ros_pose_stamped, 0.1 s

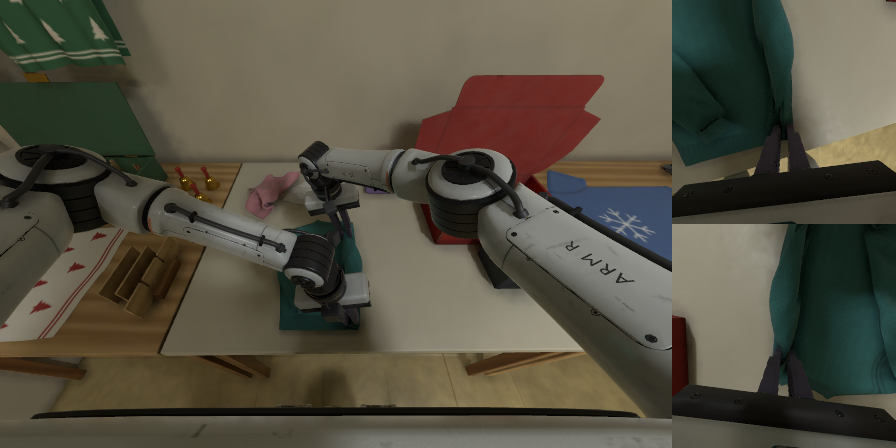R 554 -30 25, 0 -27 -96, 0 96 -27, 12. L 312 -33 23, 0 -27 -96, 0 -96 27, 13. Base. Head 0 50. Camera 147 0 549, 64 0 -77, 0 -100 0
right_pose: {position: {x: 0.5537, y: -0.0299, z: 0.0252}, orientation: {x: 0.002, y: 0.991, z: -0.137, w: 0.001}}
right_gripper: {position: 0.0124}
left_pose: {position: {x: 0.3115, y: -0.0332, z: 0.0228}, orientation: {x: 0.991, y: -0.001, z: -0.001, w: 0.137}}
left_gripper: {position: 0.0125}
base: {forward: 0.0000, left: 0.0000, turn_left: 0.000}
head: {pan: -0.001, tilt: 0.871}

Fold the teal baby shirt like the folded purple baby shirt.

right_pose: {position: {x: 0.5538, y: -0.0290, z: 0.0247}, orientation: {x: 0.001, y: 0.991, z: -0.131, w: -0.001}}
left_pose: {position: {x: 0.3110, y: -0.0323, z: 0.0227}, orientation: {x: 0.992, y: -0.001, z: -0.001, w: 0.130}}
base: {forward: 0.0000, left: 0.0001, turn_left: 0.000}
head: {pan: -0.002, tilt: 0.870}
